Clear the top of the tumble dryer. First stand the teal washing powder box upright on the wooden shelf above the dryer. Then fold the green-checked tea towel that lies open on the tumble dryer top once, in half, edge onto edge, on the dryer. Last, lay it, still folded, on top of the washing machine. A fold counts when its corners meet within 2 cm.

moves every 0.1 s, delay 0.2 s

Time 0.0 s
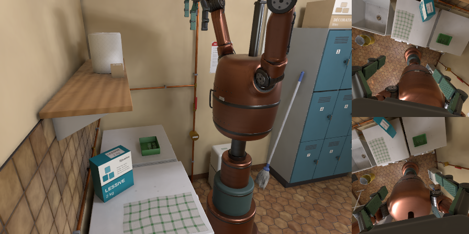C523 R519488577500600500476500597138e563465640 L524504507500600500476500597138e597473473

hold
R500503500 L500503501e489511489
R500509500e500509500 L500509501e473531475
R500519500e500518501 L500519500e470543472
R499528500e500525502 L499528498e478545478
R499534499e499529503 L499533497e489540487
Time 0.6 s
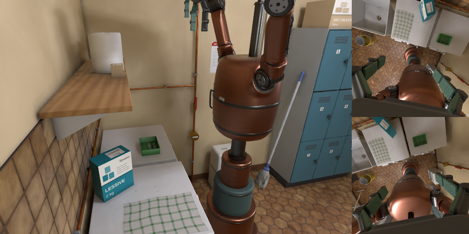C523 R520489577500600500476500597138e563465640 L524505507500600500476500597138e594476471

R501533500e499530503 L501533499e496534494
R502529501e499529501 L502529501e498531498
R501522502e500528497 L501522502e499527503
R500513501 L500513501
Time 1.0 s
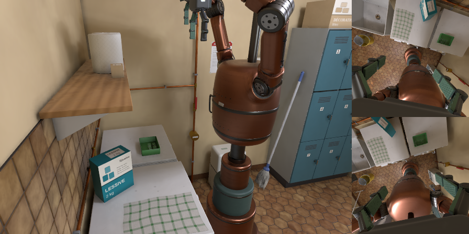C523 R519499577500600500476500597138e563473641 L524515506500600500476500597138e589489465

hold
hold
hold
hold
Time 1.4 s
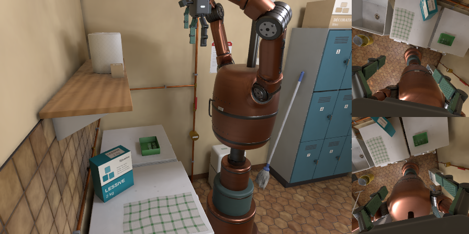C523 R519503577500600500476500597138e563480640 L523519507500600500476500597138e588495466

hold
hold
L496510501499499502500
L493521503498498504500
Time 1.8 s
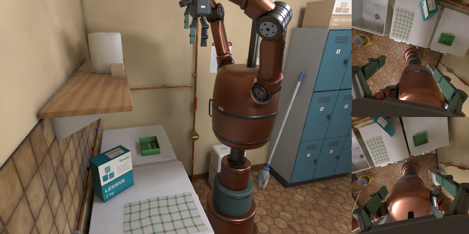C523 R519503577500600500476500597138e563480640 L524519507500600500476500597138e588495466

R501500500 L487537506496496507500
L481549509495495510500e504506490
L475559510494494512500e502505491
L471565511494494513500e499504494
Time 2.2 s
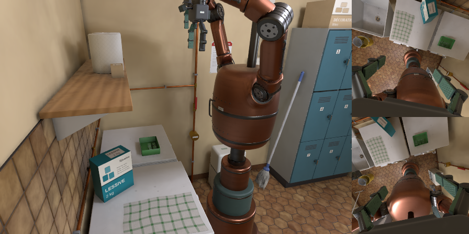C523 R520503577500600500476500597138e563480640 L521526508496600497473502596138e589496464

L468567511493493514500e495504497
L466568510493493514500e490503501
L464567510493493515500e485502506
L462567509493493515500e481500510
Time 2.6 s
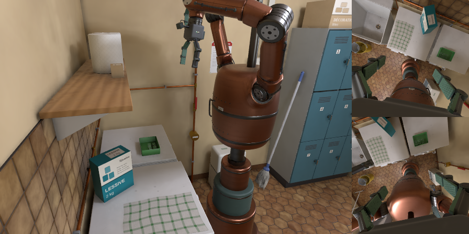C523 R519503577500600500476500597138e563480640 L512546511483598489466505594138e589498462

L460566509493493515500e476499516
L459565508493493515500e471499522
L457564508493493516500e467499528
L456562507493493516500e462500534
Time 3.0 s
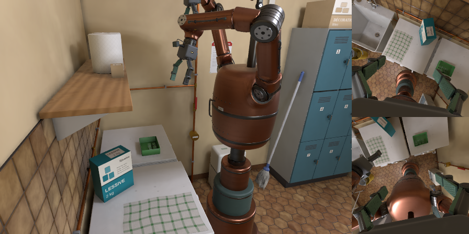C523 R519503577500600500476500597138e563480640 L500567513470593479458507590138e583498465

L454562506493494515500e458503538
L453560505494494514500e454507542
L451560505494495513500e451513545
L449558504494495513500e449518547
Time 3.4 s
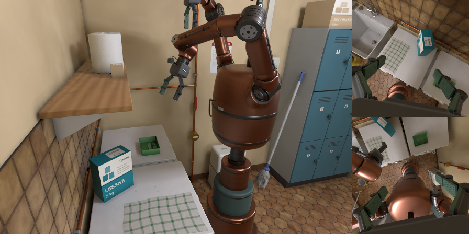C523 R520503577500600500476500597138e563481640 L487586515458585468450507586138e571498475

L447557503494495512500e448524548
L445555502494495512500
L443553501494495512500
L442551501495495512500
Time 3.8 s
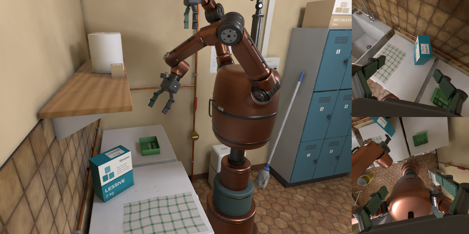C523 R519503577500600500476500597138e563481640 L471604516451577460444506582138e556502489

L440549500495495512500e451553532
L439548499495495512500e453559529
L438547499494495512500e456563529
L437545498494495512500e461566530
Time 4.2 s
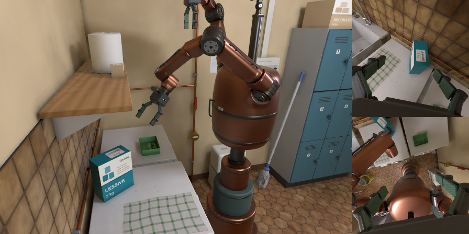C523 R519503577500600500476500597138e563481640 L453620516445569453438505578138e540515502

L439542498494496511500e465570523
L443537498495496511500e471569519
L453530497496497509500
L465522497497498507500
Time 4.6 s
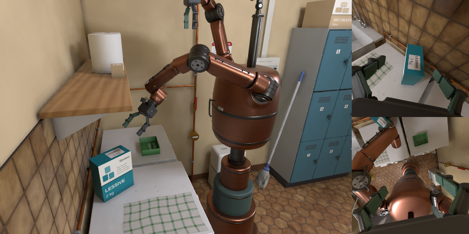C523 R519503577500600500476500597138e563481640 L434634515441560445433503574138e527535510

L479513498498499505500
L489505499
hold
hold
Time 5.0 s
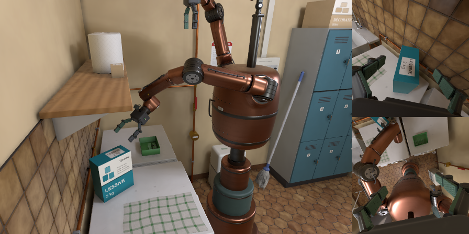C523 R519503577500600500476500597138e563481640 L424641514439554442431501572138e521551514

hold
hold
L496506496500499500500
L491513492500498500500
L485523486500497500500
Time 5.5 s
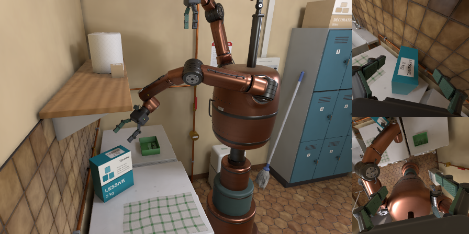C523 R519503577500600500476500597138e563480640 L423641514438553442431500573138e521552515

L480531482500496500500
L479534481500496500500
Re501500500 L480535482500496501500e495552501
L482533483e497549499
